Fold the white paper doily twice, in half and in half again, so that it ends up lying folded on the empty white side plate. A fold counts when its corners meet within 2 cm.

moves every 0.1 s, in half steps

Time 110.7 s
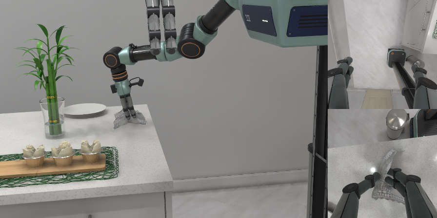C514 R464614680520597512508511401007t500487646i512512647m488512647e525541642 L498518436500600500488500599126t500575645i512426647m488426647e571428426

Rt500505500i500495500m500495500
R502498501t500505500i500495500m500495500
Rt500505500i500495500m500495500
Rt500505500i500495500m500494500
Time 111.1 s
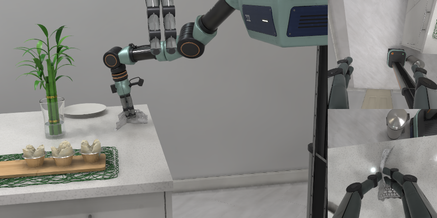C514 R464614680520597512508511401000t500493646i512507647m488507647e524541642 L498518436500600500488500599126t500575645i512426647m488426647e571428426

Rt500506500i500494500m500494500
Rt500506499i500494499m500494499
Rt500505498i500496498m500496498
Rt500509496i500493497m500492497
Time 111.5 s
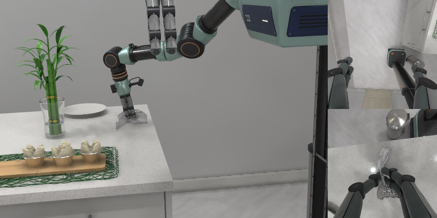C514 R464614680520597512508511401000t500494647i512506648m488505648e524541642 L498518436500600500488500599126t500575645i512426647m488426647e571428426

Rt500508496m500493497
R503498497t500502497i500498498m500499498
Rt500495499i500505499m500505499
Rt500492499i500508499m500508499
Rt500492500i500508500m500509500
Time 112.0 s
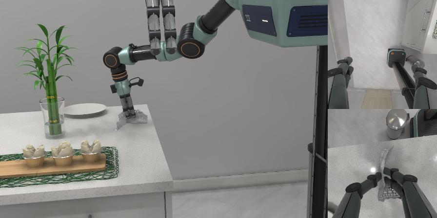C514 R464614680520597512508511401001t500490646i512509647m488509647e524541642 L498518436500600500488500599126t500575645i512426647m488426647e571428426

Rt500495500i500505500m500505500
Ri500502500
hold
Rt500493500i500507500m500507500
R503498497i500508500m500508500
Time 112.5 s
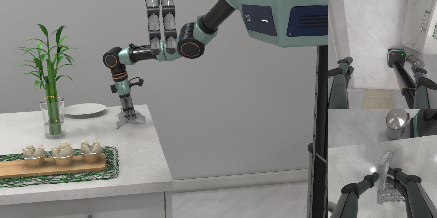C514 R464614680520597512508511401013t500484646i512515647m488514647e524541642 L498518436500600500488500599126t500575645i512426647m488426647e571428426

R502488494i500506500
R496466492t500496500i500504500m500505500
R492442491t500496500i500504500m500504500
R489426491
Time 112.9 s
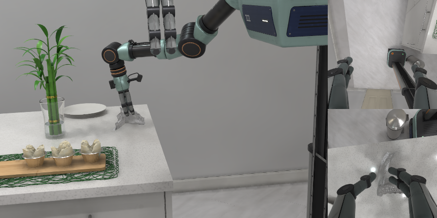C514 R463608678520597512508511401028t500477646i512522647m488522647e526540643 L498518436500600500488500599126t500575645i512426647m488426647e571428426

R492436491499506502500t500495500i500505500m500505500
R496464492499520504500i500504500
R502488491501532506500t500494500i500506500m500506500
R506496492499536507500
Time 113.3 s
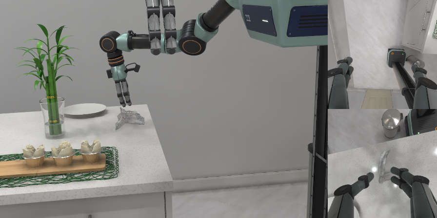C514 R462600676519598510495511401038t500472646i512527647m488527647e526539646 L498518436500600500488500599126t500575645i512426647m488426647e571428426

R506496492499536507500t500494500i500506500m500506500
R506496492499536507500i500505500
R508498491499536507500t500494500i500506500m500506500
R508496491501536508500t500495500i500505500m500505500
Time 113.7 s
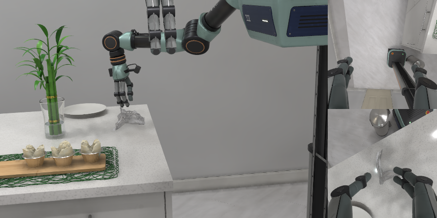C514 R462599675516599506472510405048t500466646i512532647m488532647e529539648 L498518436500600500488500599126t500575645i512426647m488426647e571428426

R506498492501536508500t500494500i500506500m500506500
R506498492499536507500t500495500i500505500m500505500
R506498492499536507500t500494500i500506500m500506500
R506498492499536507500t500495500i500505500m500505500
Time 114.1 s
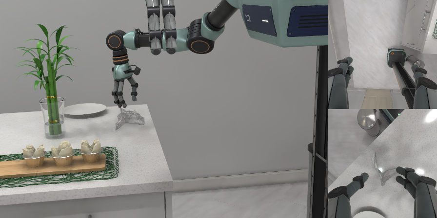C514 R463599673511599503444508418063t500459646i512539647m488539647e534538651 L498518436500600500488500599126t500575645i512426647m488426647e571428426

R506500492499536507500t500494500i500506500m500507500
R509500492499534507500t500495500i500506500
R509500492501536508500t500494500i500507500m500507500
R508500493501536508500t500495500
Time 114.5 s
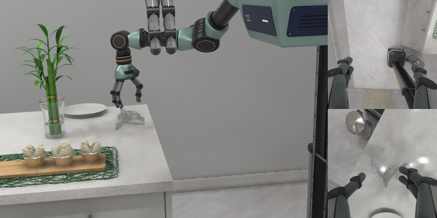C514 R464600671506600501424505436076t500453646i512546647m488546647e539538654 L498518436500600500488500599126t500575645i512426647m488426647e571428426

R508500493499534507500t500493500i500507500m500507500
R508500493499536507500
R506500492499528507500
R505500497499514504500
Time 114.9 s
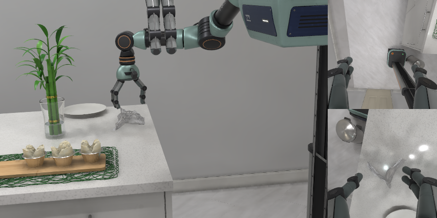C514 R465600670500600501410500456089t500446646i512552647m488552647e543536657 L498518436500600500488500599126t500575645i512426647m488426647e571428426

hold
hold
hold
R477516528500502500500t500501500i500499500m500499500
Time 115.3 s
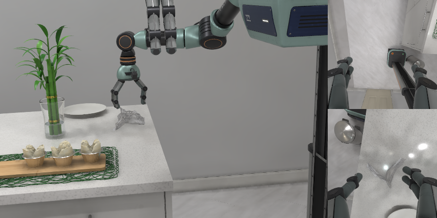C514 R465601670500600500409500458089t500446646i512553647m488553647e544536657 L498518436500600500488500599126t500575645i512426647m488426647e571428426

R457538550500504503500t500503500i500501500m500501500
R468548533t500506500i500497500m500498500
R490550510500500500500t500503500m500497500
R504546495t500503500i500496500m500496500
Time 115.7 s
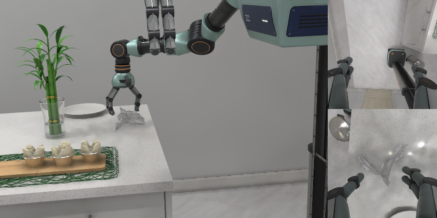C514 R459610677499600499409499460083t500450646i512551647m488551647e533539649 L498518436500600500488500599126t500575645i512426647m488426647e571428426

R509538489t500506500i500495500m500492500
R510526490t500502500m500496500
R506518489502502501500i500495500m500496500
R504514488t500500499i500495500m500496500
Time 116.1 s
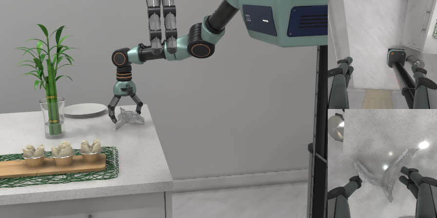C514 R460617675499600500408499460075t500453646i512546647m488546647e533542647 L499518436500600500488500599126t500575645i512426647m488426647e571428426

R506514487t500501500
R509512486t500503500
R510512488t500500501
R509512489t500509499i500492499m500492499
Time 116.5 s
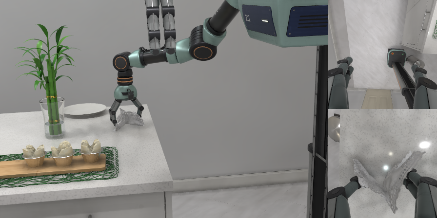C514 R461620673499600500408499460071t500455646i512543647m488543647e535544646 L498518436500600500488500599126t500575645i512426647m488426647e571428426

R506512489t500518497i500485498m500486498
Rt500522497i500483498m500483498
Rt500514498i500487499
Ri500491500m500491500
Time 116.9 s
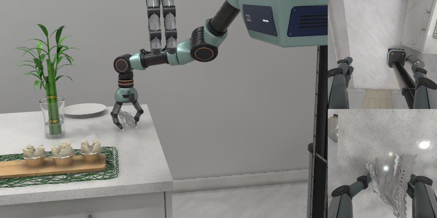C514 R461622671499600500408499460035t500474643i512527645m488527645e535545645 L498518436500600500488500599126t500575645i512426647m488426647e571428426

Rt500502500
Rt500500501i500497501
hold
hold
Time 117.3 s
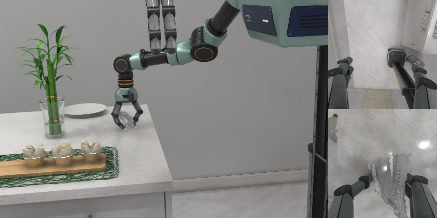C514 R461622671499600500408499460029t500476644i512522645m488522645e535545645 L498518436500600500488500599126t500575645i512426647m488426647e571428426

R504502501505500504500t500499501m500500501
R504504498508500509500
R504504498510500510500t500498501i500500501
R504506498508500506500
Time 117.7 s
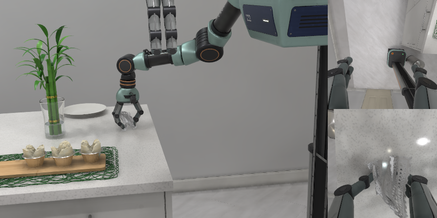C514 R462622671494600506409497460029t500476644i512522646m488522646e539546647 L499518435500600500488500599126t500575645i512426647m488426647e571428426

R503508500
hold
R502508501499500502500
hold
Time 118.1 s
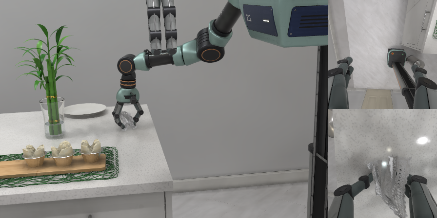C514 R461622671493600506409496460029t500475644i512522646m488522646e540546647 L498518435500600500488500599126t500575645i512426647m488426647e571428426

hold
R504508501509502508500
R504506501518502512500i500501500m500501500
R503506500515500510500t500493502i500506501m500506501
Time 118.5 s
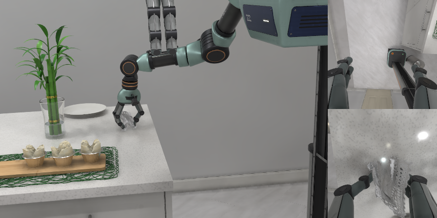C514 R462622671488598515409495460029t500476644i512522646m488523646e544547647 L498518435500600500488500599126t500575645i512426647m488426647e571428426

R502506501507500501500t500496501i500505500m500505500
R497506500503508497500t500487501i500515500m500513500
R493506499501514498500t500494501i500507501m500504500
R491506498500516500500t500486501i500515501m500510500
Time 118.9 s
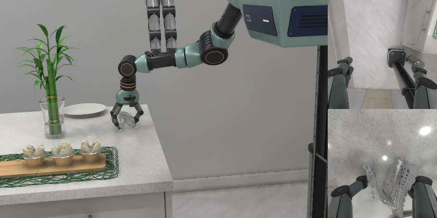C514 R460621671490598518406497466044t500469645i512530646m488532647e543548646 L498518436500600500488500599126t500575645i512426647m488426647e571428426

R494506498500516500500t500490501i500509501m500503500
R493506497498516499500t500482500i500519500m500511500
R494506495498518499500t500488501i500511500m500503500
R494506495500518500500t500481500i500518499m500510500
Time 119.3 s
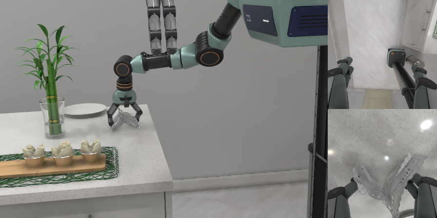C514 R458621670493598518403497477068t500456645i512545646m488539647e539549643 L498518436500600500488500599126t500575645i512426647m488426647e571428426

R493506497500518500500t500487500i500511500m500505500
R494506495500518500500t500480499i500512500m500513500
R494506495499518502500t500486499i500501501m500507500
R495506496499516502500t500482497i500508500m500514500
